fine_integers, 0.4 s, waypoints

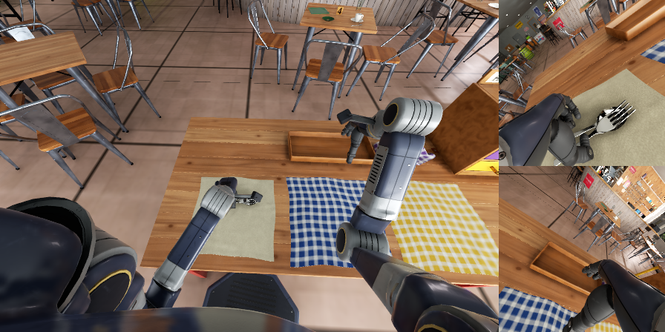R 551 -211 222, 0 0 -100, 100 0 0, 96, tips 15 -12 123, 21 106 124, 4 106 125, -13 107 122, -28 104 102. L 399 135 18, 1 -5 -100, -97 -23 0, 18, tips 17 -24 106, 17 -70 107, 6 -43 74, -10 -40 66, -22 -39 59. Base. Head 12 54. Camera 104 14 661, 57 12 -81, 20 -98 0
55138,-21134,22189,-22199,-22201,17,9600,1494,-1194,12310,2112,10563,12425,394,10616,12531,-1255,10666,12163,-2816,10434,10224,39938,13463,1814,24401,-19260,639,1750,1692,-2392,10603,1707,-6952,10715,649,-4331,7386,-960,-3992,6570,-2160,-3873,5915,0,0,0,2011,9493

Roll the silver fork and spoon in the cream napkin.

55154,-21126,22184,-22203,-22205,8,9600,1493,-1192,12310,2112,10562,12425,393,10616,12531,-1256,10666,12164,-2816,10434,10224,40013,13753,4532,24402,-19260,639,1756,1686,-2386,10604,1704,-6959,10710,650,-4365,7320,-960,-3995,6586,-2146,-3873,5920,7,1,-3,1987,9490
